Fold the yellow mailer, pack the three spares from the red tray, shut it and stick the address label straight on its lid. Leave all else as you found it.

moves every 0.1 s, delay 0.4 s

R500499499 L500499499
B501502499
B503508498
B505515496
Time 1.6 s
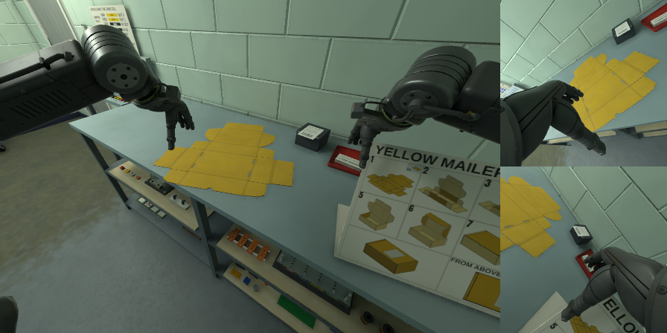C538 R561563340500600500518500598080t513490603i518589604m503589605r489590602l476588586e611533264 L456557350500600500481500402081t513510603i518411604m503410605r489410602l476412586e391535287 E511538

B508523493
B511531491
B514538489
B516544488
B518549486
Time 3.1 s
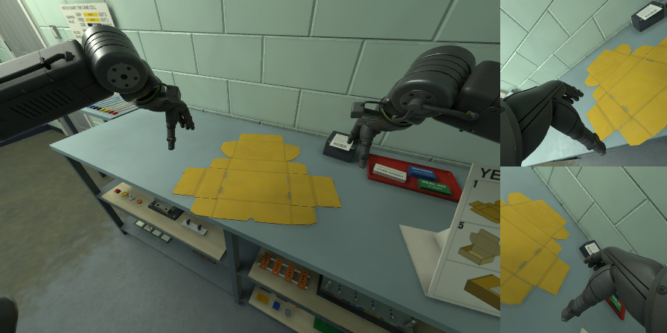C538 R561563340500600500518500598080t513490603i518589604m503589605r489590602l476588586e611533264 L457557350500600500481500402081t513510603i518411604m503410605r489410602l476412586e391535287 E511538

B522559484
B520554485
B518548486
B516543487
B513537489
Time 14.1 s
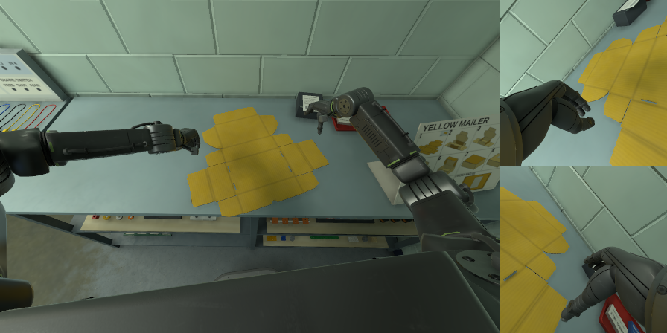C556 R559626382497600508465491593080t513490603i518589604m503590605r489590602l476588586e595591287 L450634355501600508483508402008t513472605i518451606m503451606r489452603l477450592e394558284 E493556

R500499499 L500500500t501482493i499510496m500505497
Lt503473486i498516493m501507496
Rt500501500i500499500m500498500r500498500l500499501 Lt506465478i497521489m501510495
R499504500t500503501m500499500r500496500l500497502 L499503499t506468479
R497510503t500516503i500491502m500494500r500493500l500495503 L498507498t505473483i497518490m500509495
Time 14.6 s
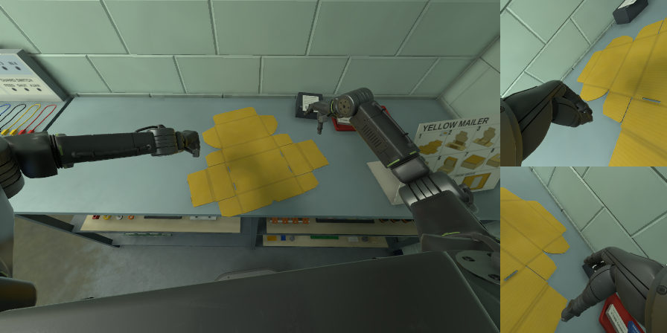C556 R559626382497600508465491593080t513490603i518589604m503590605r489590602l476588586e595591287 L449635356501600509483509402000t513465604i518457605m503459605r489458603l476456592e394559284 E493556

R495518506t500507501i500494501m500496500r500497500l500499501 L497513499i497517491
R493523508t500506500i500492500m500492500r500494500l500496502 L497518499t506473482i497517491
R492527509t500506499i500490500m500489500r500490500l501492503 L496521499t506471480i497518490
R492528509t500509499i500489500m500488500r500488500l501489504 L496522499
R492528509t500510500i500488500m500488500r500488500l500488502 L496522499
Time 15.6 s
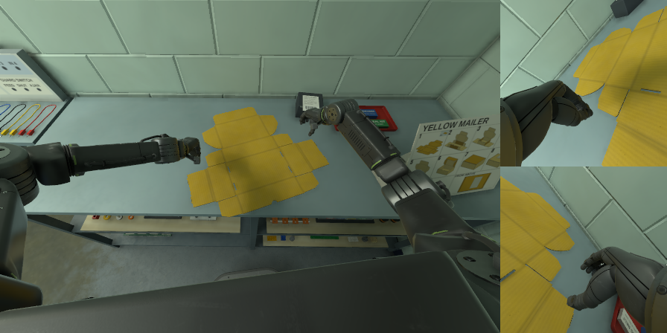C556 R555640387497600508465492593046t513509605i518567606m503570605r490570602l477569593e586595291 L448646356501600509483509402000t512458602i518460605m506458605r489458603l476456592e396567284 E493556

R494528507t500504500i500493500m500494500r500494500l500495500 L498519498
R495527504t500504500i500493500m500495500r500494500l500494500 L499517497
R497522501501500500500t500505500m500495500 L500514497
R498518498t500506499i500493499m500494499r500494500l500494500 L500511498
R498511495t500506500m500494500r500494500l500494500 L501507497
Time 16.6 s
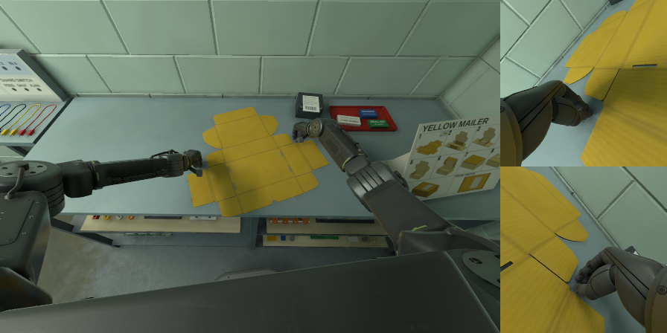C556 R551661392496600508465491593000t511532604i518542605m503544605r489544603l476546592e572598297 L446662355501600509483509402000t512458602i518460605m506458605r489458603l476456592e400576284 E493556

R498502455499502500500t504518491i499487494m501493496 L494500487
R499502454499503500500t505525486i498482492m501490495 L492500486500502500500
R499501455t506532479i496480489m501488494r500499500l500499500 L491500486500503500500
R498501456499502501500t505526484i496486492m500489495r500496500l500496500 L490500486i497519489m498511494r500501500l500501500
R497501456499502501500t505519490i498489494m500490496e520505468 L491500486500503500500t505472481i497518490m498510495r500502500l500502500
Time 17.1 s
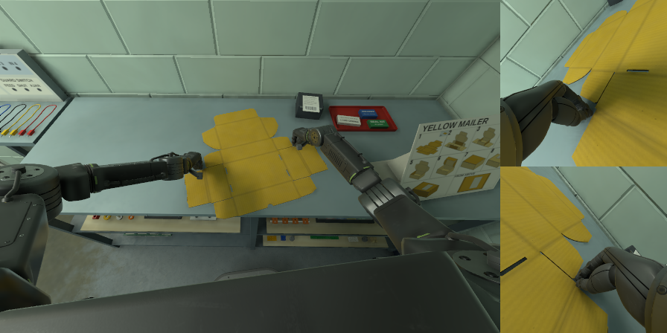C556 R549661379497600509467491594000t512538603i519541605m504542605r490542603l476544592e582604284 L446661352501600509483509402000t512458602i518460605m506458605r489458603l476456592e397576281 E493556

R498502455499503500500t504511495i499495497m501495497r500502499l501501500 L491500486t505474483i497517491r500504500l501504500
R497502455t505520489i498488494m502491496r500499499l501499500 L492500486500503500500t504477486i497516492m499509496r500502500l501502500
R496502455499502500500t506521488 L492501485t504480488i498514493m498508496r500502499l501503499
R496502456499502500500t505522487i498486493m500489495 L492501485499503500500t501492496i498506497m497504498r500499499l500501499
R496502457499503500500t505523486 L492501485499503499500t502487494i498510496m497505498r500501500
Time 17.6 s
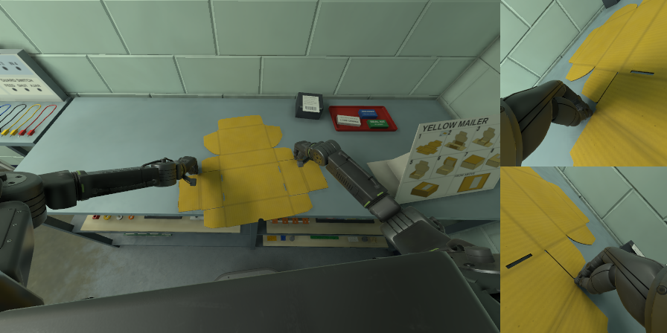C556 R548661363497600509470491595000t510541602i518538604m502541605r489538603l476541592e592608270 L442661347501600509479509403000t512458602i518460605m506458605r489459603l476457592e392576277 E493556

R497502463t505524485i498485492m497488494r500502500 L493500487t503491497i499507497e493495494
R497503470t504515492i499492496m496492495r500504500l500503500 L494500489500502500500t502497499i499506498m500503499r500501500
R498503478499501500500t505521489i498488494m497488494r500500501l500500499 L496501492i499505498
R499503483t505516492i498491495m500490495l500499500 L497501494500501500500i499505498
R500502489t503506498i499498499m500495497r500502500l500503500
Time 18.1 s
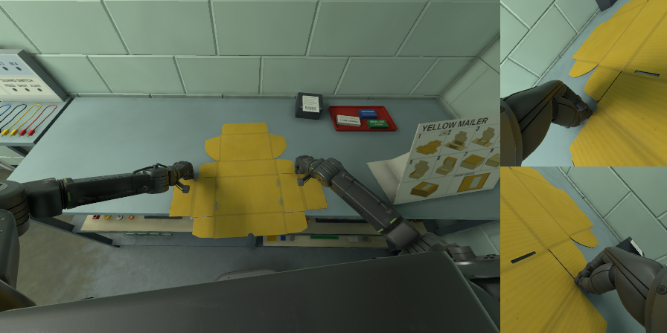C556 R546661344498600509474491596000t511541602i518538604m507544607r489538602l477540592e596610256 L439661340502600508475509404000t511459603i518459605m503459605r489462602l477460591e388574272 E493556

R500502493t503510495i498494497m499492496r500499499l500499500 L500500498
R500496497t502504498i498497498m499493497 L500494499
R500487499t503501500i499498499m501494498r500498500 L500485501t502499500i499501500m500501500r500496500l500498500
R501474498 L501473499l500496500
R500464494t504503499i500499500m501496498r500503500l500504500 L501464494t502497499i499502499
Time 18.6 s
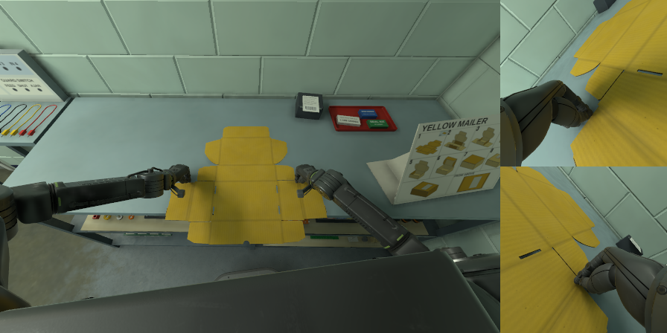C556 R546661338497600509475491596000t510542602i518538604m503544606r489540602l477542592e598610251 L437662338502600509474509404000t511460603i518460605m503459605r489462602l477460591e387574271 E493556

R501460490t503504498m500496497 L500460489
R500460487t503505498r500503500 L500459487e488474491
R500470490i500498499 L500470490t503496499i500503499m501501499
R500483494t504507497i500496498m501495497 Lt503495499i500503499m501502499
Rt504509497i499495498 L500495498t503494498i500504498
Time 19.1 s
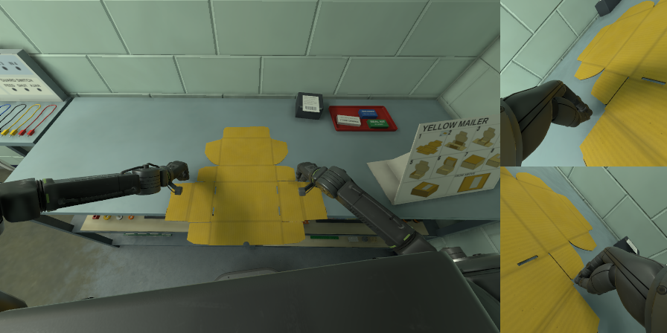C556 R546652336498600508475491596000t510540602i517539604m503543607r489540602l477541592e601607251 L437652337502600509474509404000t511461603i517459605m503459606r489458602l477456591e383567268 E493556

Rt504510496m501494497 Lt503495498
R500500499t504511496i499495498 Lt502498500i499502500m500501499
Rt504508497i500495498 Lt502499500
Lt502497499i499502499m500502499
Rt503502499i499499499m501496498 Lt503491496i499507497m500504498
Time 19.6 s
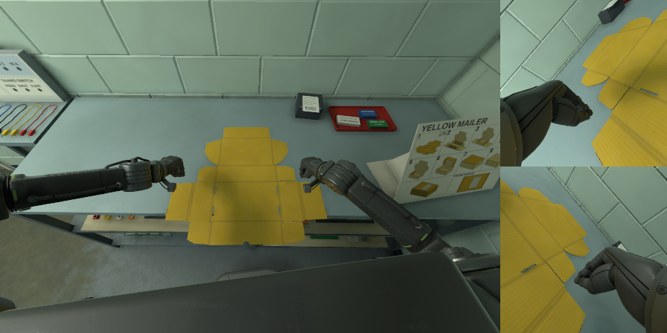C556 R546643333498600508475491596000t510541602i517539604m503544606r489542602l477544592e604604251 L437643334502600509474509404000t511460603i518460605m504458606r489458602l477456591e381562267 E493556

R500499498 L500499499t503488494i499510496m500505497
Rt503504499i499498499m500495498 Lt504486494i499511496m501505497
Rt504513494i499494497m500493496 Lt504484492i498511495m501506496
Ri499493497 Lt503487494i498509496m501505497
Rt504509496i500496498m501494497 Lt503489495i499508497
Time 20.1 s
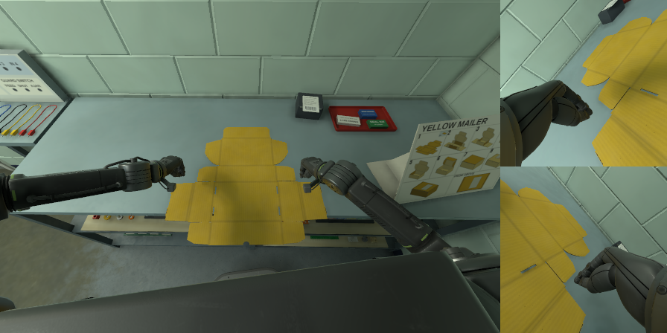C556 R546643333498600508475491596000t510541602i517538604m504544606r489542602l477544592e604604251 L437643334502600509474509404000t511459603i518458605m503458606r489458602l477456591e381562267 E493556

Rt505513494i500494497m501493496 Lt505482491i500511495m501508497
Rt506515493i500493497 Lt504485493i498510496m501507497
Rt504509496i499497498m501494497 Lt503497499i499503499m501503499
Lt508495499i501496501m501502499
Lt526488494i502474504m499486504r499491503l499498501
Rt507524485i498488493m502489494 Lt537478484i504446497m498453504r496466505l495490502
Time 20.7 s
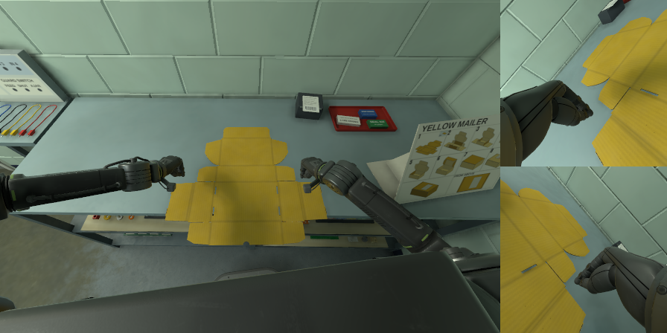C556 R546643333498600508475491596000t510541602i518537604m502543606r489542602l477544592e604604251 L437643334502600509474509404000t510458602i517460605m503457606r489458602l477456591e381562267 E493556

Rt507525484i499487493 Lt540469473i505428478m498430491r496442495l488466498
Rt507525483m501488493 Lt519466466i504443471m502433476r498439482l489452486
Rt507526483i498488493m498486493 Lt500473473i502470478m503462479r500458479l495458481
Rt508526483i499488493m500485492 Lt496484482l499477485
Rm503487493 Lt495494494m501497496r500492493l501489491
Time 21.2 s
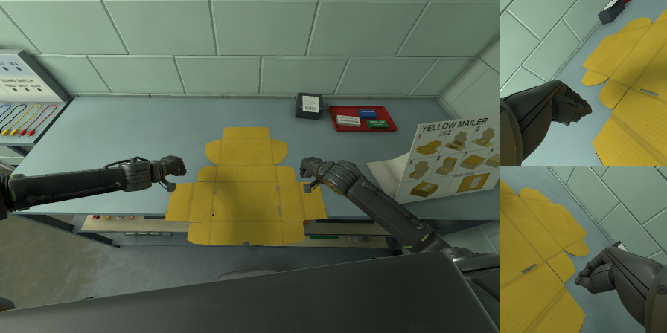C556 R546643333498600508475491596000t510543602i517536603m505545606r489542602l477544592e604604251 L437643334502600509474509404008t540445595i519423608m501426612r487436607l473449593e381562267 E493556

Rt505520488m502490495 Lt497499500m500497497r500494495l501494495
Rt508520488i500497499m502495497 Lm500497496r500496496
Rt519522486i502523506m501506502r499509503l499502500 Lm500497496l501498498
Rt528526481i504552501m499537506r496532505l494514502 Lm500497496l500498498
Rt532528476i507571483m499571492r496556496l488535497 Lm500497497r500501500
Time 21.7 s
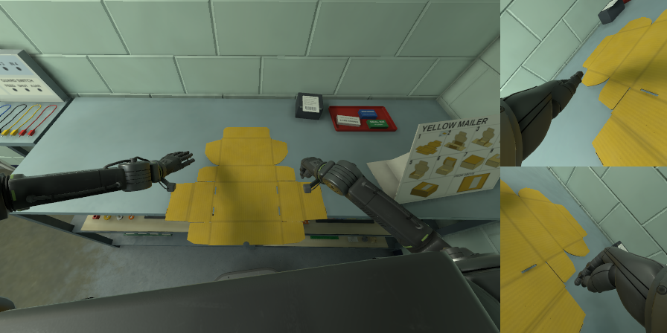C556 R546643333498600508475491596000t510548600i517535602m502543606r489542602l477544592e604604251 L437643334502600509474509404022t548413561i522382585m504375590r486382585l465399574e381562267 E493556

Rt532527471i502565474m502573477r497564480l490548486 Lr500501500
Rt514520474i499532480m503544478r500546477l494540482 Lm500498497r499497496
Ri497510490m503518485r501520486l501524484 Lm500498497
Rt498505494i499504496m501507493r500507493l502509492 Lm500500499
Ri500503497r500504496l502505495 L501499498
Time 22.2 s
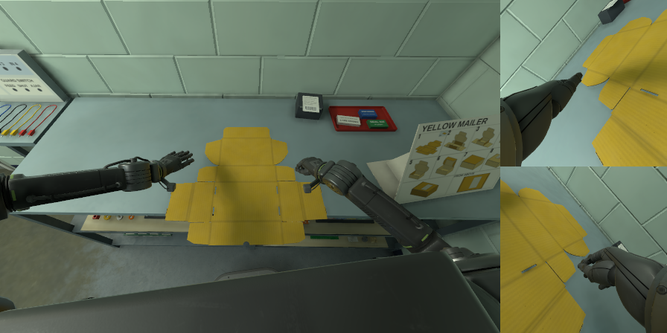C556 R546643333498600508475491596020t545576578i525608594m501609602r485597600l466577590e604604251 L437643334502600509474509404024t546413563i522382585m504371586r486383587l466396571e381562267 E493556

R502502502500498501500i500503497 L503501491500501500500m500501501
R505505505501495501500t501500500i500501499r500502498l500502498 L506504480500503500500
R508508510502491501500i500501499 L510508466499504501500
R511510513503488501500 L514511454499505501500
R512512516503485502500 L517512447499506500500e493510482
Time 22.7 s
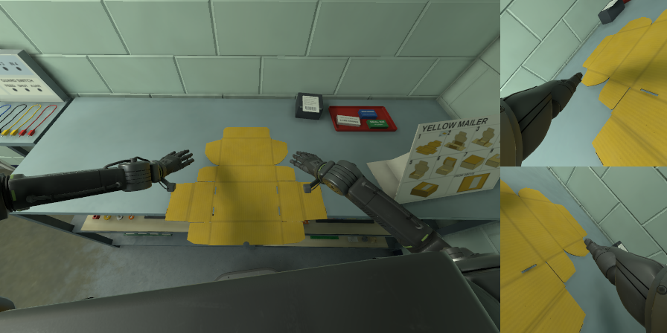C556 R546643333498600508475491596024t547587563i523619584m504628586r485621583l467602573e604604251 L437643334502600509474509404024t546413563i522382585m504371585r485381585l466396571e381562266 E493556

R514513517503484502500t499501500i500500499 L518513444499507500500
R514513517503485502500 L518513444499507500500
R514513517503485502500 L518514443498507500500r500501500
R514513517503485502500i500499500 L518514443498507500500r500498497
R514512517503485502500i500502497 L517514443498507500500r500497496e499513487
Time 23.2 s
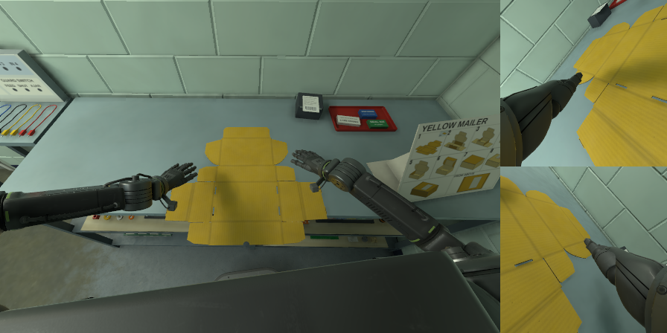C556 R549648338494599510460489591025t548587563i523620582m504629586r485622582l467603572e608598255 L442647318502600508467508406024t546413563i522382585m504371586r485381585l466396571e378566259 E493556

R515512517503485502500i500503496 L517514444499506501500
R515512518503485501500 L517513444499506500500i500498497
R515513518503485501500 L518513444498507500500
R514513518503485501500 L518513444498507500500e504519491
R511516515503487503500 L515513451499506500500e506518494
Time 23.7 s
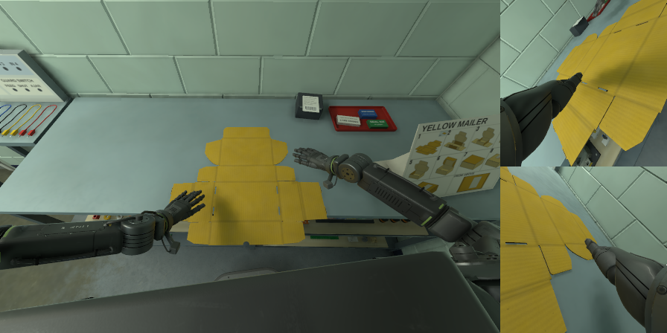C556 R555654346489599512440484578023t547587563i522617586m504629586r485622582l467603572e611591264 L450653293502600506458506410024t546413563i522382584m504371586r485381586l466396571e377573252 E493556

R509519513504490504500 L513513460499505500500e506518492
R506527510505493506500 L508517474e506517490
R505535508506497507500 L504523486e506517493
R502531504506499506500 L501524494
R501519501 L500522498
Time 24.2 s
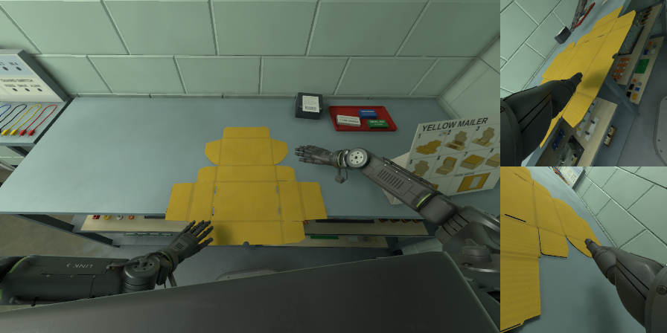C556 R561660354484598513425479563023t547587563i522618585m504629586r485622582l467603572e605596270 L457659271502600504449504414024t546413563i522382584m504371586r485381585l466396571e378581248 E493556

R500507500 L499518500
L500517501r500499498
L500515501r500498498
L500513502r500498497
L500508501
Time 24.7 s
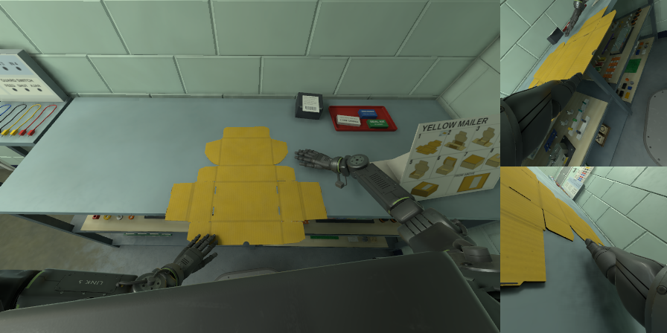C556 R562671357475595519425468558023t547587563i522618585m504629586r485622582l467603572e595604272 L459669266502600503448504415024t546413563i522382584m504371585r485380585l466396571e381587246 E493556

R500499499 Lm500501501r499498497
hold
Lm500501502r499497496
Lr500497495
Lr500497495
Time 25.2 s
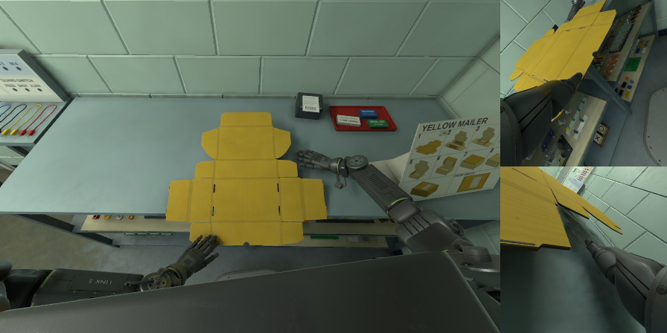C556 R562671357475595519425469558023t547587563i522618585m504629586r485622582l467603572e595604272 L459673266502600503448504415025t546413563i522382584m504371585r486380584l466396571e383589247 E493556

R494500501 Lr500497495
R487500504 Lm499502502
R477500508 Lr500498498
R470501511
R465501513501500501500 Lm499500500r500498498
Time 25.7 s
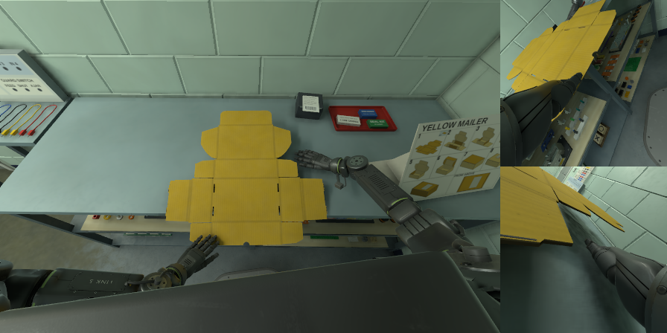C556 R562671358475595519425469558023t547587563i522618585m504629586r485622582l467603572e595604272 L459674266502600503448504415025t546413563i522382584m504371586r485379583l466396571e382589247 E493556

R463501513 Lr500499498
R462501513 Li500497497m500501500
R463501514 Lm500501500
R472501510 L500497499m500501501r500499498
R484500506 L500491497i500499498
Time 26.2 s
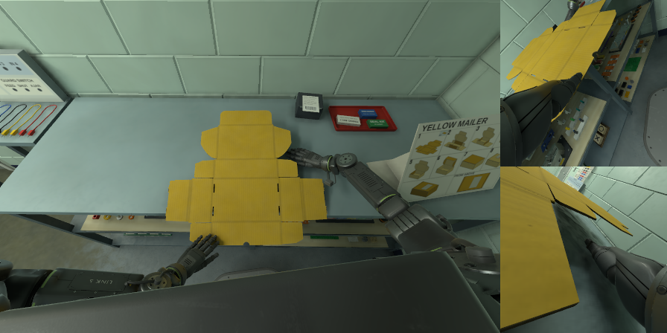C556 R550672362474595519425468558023t547587563i522618585m504629586r485622582l467603572e589607276 L459674266502600503448504415025t546413563i522381584m504371585r485377581l466396571e383589247 E493556

L500480497i500500499m499500501r499499499
L500470497i500501500m499501502r499498497
L500465498r500498498e490482499
L501466499m500501500r500498497
L507476508501501499500m500500499
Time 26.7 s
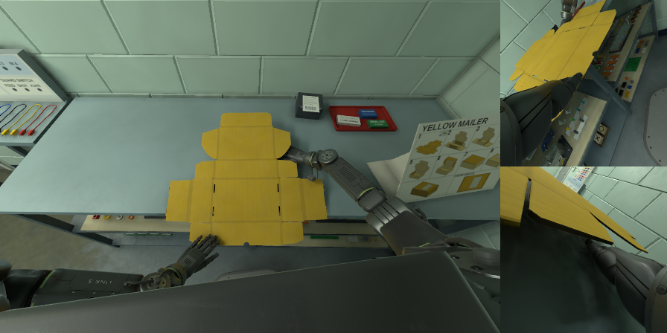C556 R539673366474595519425468558023t547587562i522618585m504629586r485622582l467603572e582608281 L459671266502600503448504415026t546413563i522379581m504371585r486379583l466396571e382588246 E493556

L515489521504502497500i500500501r500500499
L523501534506504496500r500501501
L529506543508505494500
L532508548509505494500e522516531
L534508549510505493500e523515531
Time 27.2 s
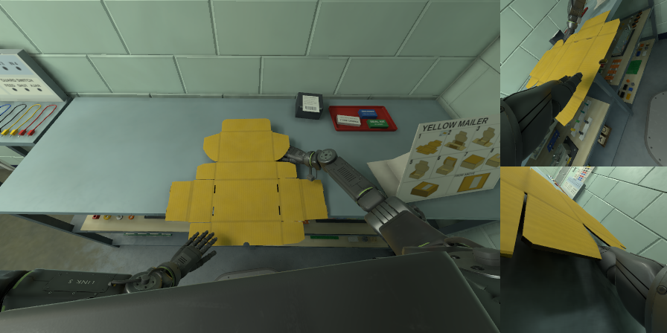C556 R539672366474595520425468558023t547587562i522618585m504629586r485622582l467603572e582608281 L460659267503600504447505415025t546413563i522380581m503372586r485377580l466396571e379583247 E493556

L534508549510505493500i500500499
L534507550510505493500
L534507550509505493500
L534508550509505493500e528516522
L531507546509505493500e528515519
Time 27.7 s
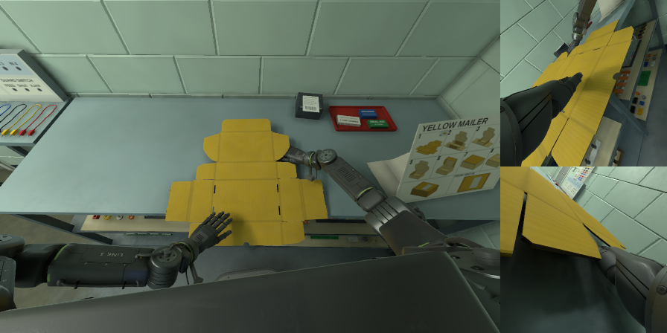C556 R539673366474595520425468558023t547587563i522618585m504629586r485622582l467603572e582608280 L473662287511598515442519420025t546413563i522380582m503371585r485378582l466396571e388590259 E493556

L528507542509504493500i500500501e526514515
L520511529506503495500e522515507
L511518515e517516500
L503524504e513516493
L500527499e512517491
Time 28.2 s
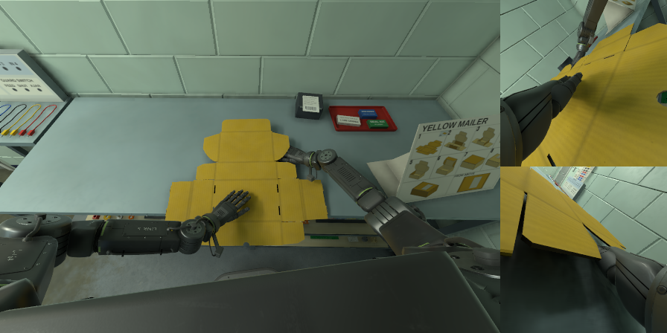C556 R539673366474595520425468558023t547587562i522618585m504629586r485622582l467603572e582608280 L488666308523594526439535429025t546413563i522380581m503371585r485378582l466396571e400596268 E493556

L499525499501500500500i500500499m500501501
L499522499m501501502
Ri501503496 L500516499m501501502r500502502
L499512498t499500500i501503504r500503503l500501501
Ri501503495 Lt499500502i501504505m501504505
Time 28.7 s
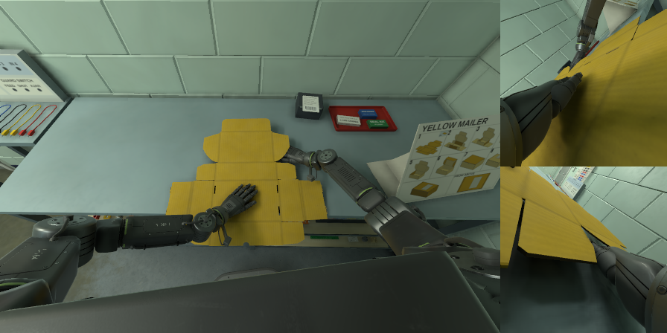C556 R539673366474595520425468558023t547587563i522618585m504629586r485622582l467603572e582608280 L492674315527592530439540431026t546413563i522379581m503370584r485377580l466396571e406603266 E493556

Ri501503495 Lm501505506r501504505
Ri501503494 Li501504505r501504506
Ri501503494 Lt501502503i501504506m502506507r501505506l501502502
R501495502499498498500i500503494 Lr501505506l501501501
R502490504497495495500i500502494 Lt501502504l501502502
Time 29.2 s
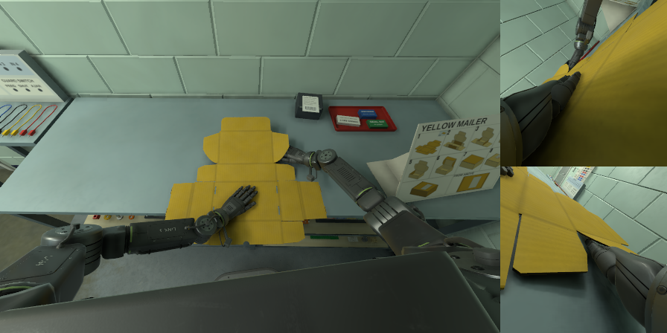C556 R539673367474595520425468558024t547587562i522619584m504629586r485622582l467603572e582608281 L492677315528591532440542432027t546411561i522377578m503368582r484376578l466395570e407605265 E493556

R503482507494492492500 Li502505506m502506507r501505506l501501501
R503475509492490489500e509474525 Li502506507m502507508l501502501
R500464508493489489500i500501496 Lt502503503r502505506l501501500
R496455505495488492500 Lt501502503m502507508l501502501
R494451497497485494500i501502498 Li501506506m502507508r501505506l500501500
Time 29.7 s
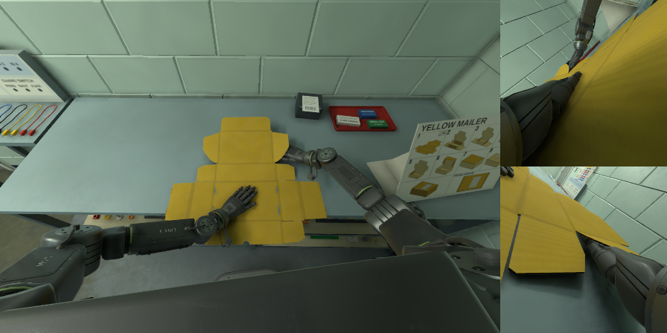C556 R540670368478596516421473555024t547587562i522620580m504629586r485622582l467603572e582605284 L492676316528590532440543432027t547412562i522378579m503369583r485377580l466396571e407605265 E493556

R494452488497482495500i500501501 Lt500502503l500500498
R496456478498479495500i500499504 Li501505505l500499497
R496461471497478495500 Lr501505505l500499496
R496467465496478495500t502500498i500498503 Lt500502504i501506506l499498496
R495472461495478495500t503500498i500498503
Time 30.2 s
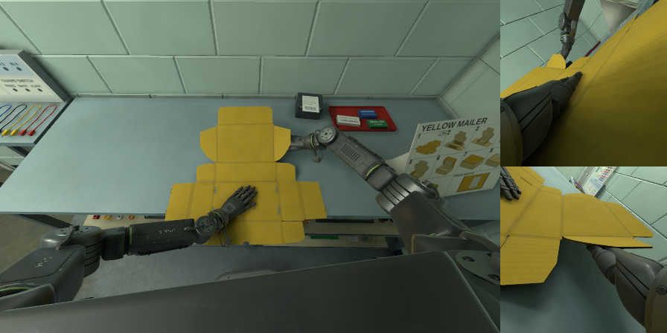C556 R539655368488599506410486542026t545587564i523622576m504629586r485622582l467603572e589595291 L492676316529590533441544432026t547413562i523378580m504370584r485377581l467397572e407606264 E493556

R495480457492479494500t504500498i500499502 Lr500507507l500501502
R495488454490480493500t505499498e510489499 Li501506506m502508508l500502504
R495498454488482492500t505499498i500501500e507489502 Lt501503504l500502503
R494507456486483492500t505499499e503488506 Li501506507r501507507
R494514462485485491500e495490512 Li501505506m502510509r501507508l500501501
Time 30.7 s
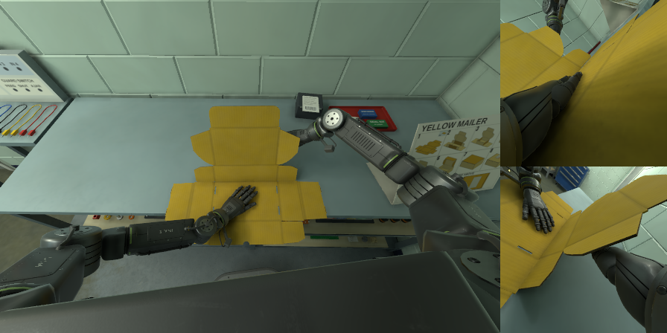C556 R538640355495600499401496512023t544588563i523620581m504629586r485622582l467603572e596588290 L492676315529590532441543432026t547413562i523379580m504370584r485377580l466394568e407606264 E493556

R495519468484487490500t503499500i500500499e488493516 Li501507507
R495521477483489489500t503499500i500501498e479497520 Lr501508508
R495523486483489488500t502499501i500500499e470497525 Li500507507m501510509
R495524493486491489500t500499501i500499501e467498525 Lt500502503i500507508
R496525498489492491500t498500501i500499502e468498522 Ll500501501
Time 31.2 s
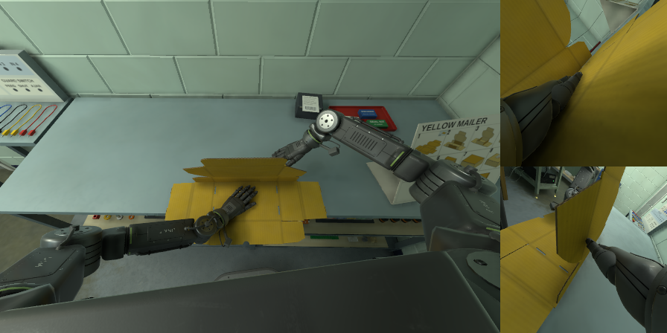C556 R536643335512597480402509484024t548588561i523620582m504629586r485622582l467603572e597584293 L492676316529590533441544432026t547413563i523379580m504371584r485377581l466396571e407606264 E493556

R497523499t497501501e476499516 Lm501511511r501508508
R499521500i500498502e484501509
R500518498m497498503 Lr501508509
Ri499497503m496497504
Rt501500500i498497504m494496506 Lr501508508
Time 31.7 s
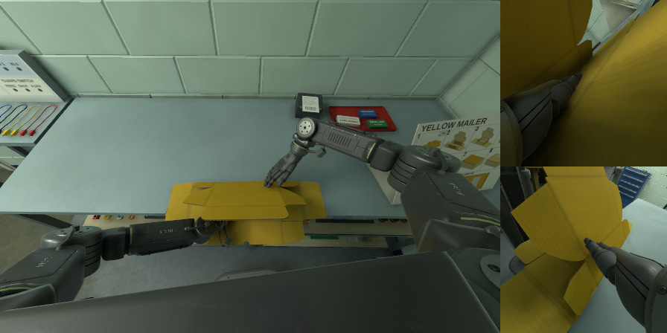C556 R535651331527589464406517470027t548587562i523622580m505631583r485622582l467603572e585583302 L492676316529590533440544433026t547413563i523379581m504371584r485378581l466397571e407606264 E493556

Ri497496506m493495508 Lr501507507
R498507497i497495506m492493509 Ll501501501
Rt499500500i497496506m491492511 Lm502511511r501508508
R498507497501498493500m490492511
Ri496495506m489491511 Ll500501502
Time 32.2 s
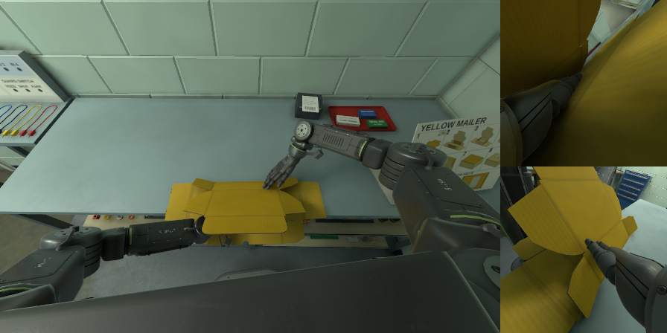C556 R535655331524589462405513470029t547587562i524624577m511634578r485622582l467603572e583584303 L492676316529590533441544433026t547413563i522379581m504371585r485378582l466397571e406606264 E493556

Rm488490512 Lt500501502m502510511
Rm488490512 Ll500501501
Rm486489512 Li500508507l500501500
Ri497495506m488489512 Lm502512512l500500499
Ri497494506m487488513 Lm502513512l500501501
